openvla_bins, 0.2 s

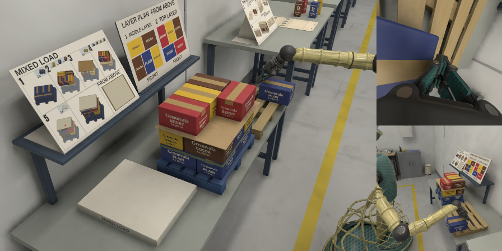R 414 -265 1959, -50 52 69, -72 -70 0, 0. Base. Camera 1040, 0 -83 -56

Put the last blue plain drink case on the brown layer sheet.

130 128 127 128 128 128 0 128 128 128
